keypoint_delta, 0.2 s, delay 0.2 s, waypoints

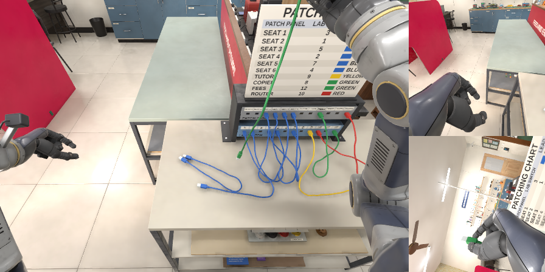R 152 19 376, -72 -44 53, 56 8 83, 1, tips 17 36 125, 16 59 126, 6 45 63, -10 43 56, -22 42 51. L -370 430 344, 45 85 28, 53 0 -85, 15, tips 15 -26 124, 15 -68 126, 6 -43 74, -10 -40 66, -21 -39 60. Base. Head 0 47. Camera 1492, 0 73 68, 100 0 0

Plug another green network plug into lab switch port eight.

R501501500502500503497499496t501515495i503484495m500500500r500500500l501499500 L501499500497501505501501497t500500500i500501500m500500500r499500500l500500500 B500501500 E499500
